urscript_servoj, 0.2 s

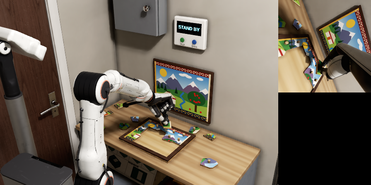R joints -5 4 117 -57 25 21, 653 -25 114, 12 -43 -90, 98 19 5, 0, tips 21 51 177, 23 79 179, 9 63 92, -14 60 82, -31 59 74. Torso joints 435. Base. Camera -583 -567 952, 78 44 -45, 47 -88 -5
servoj([-0.0906, 0.0748, 2.0482, -0.9953, 0.4431, 0.3719])
rq_move(255)
set_thumb([0.021, 0.051, 0.177])
set_index([0.023, 0.079, 0.179])
set_middle([0.009, 0.063, 0.092])
set_ring([-0.014, 0.060, 0.082])
set_little([-0.031, 0.059, 0.074])
set_torso([0.435])
set_base([0.000, 0.000, 0.0000])

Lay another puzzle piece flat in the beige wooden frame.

servoj([-0.1385, 0.0853, 2.0632, -1.2249, 0.6121, 0.5968])
set_thumb([0.022, 0.058, 0.175])
set_index([0.024, 0.071, 0.177])
set_middle([0.009, 0.063, 0.091])
set_little([-0.030, 0.058, 0.075])
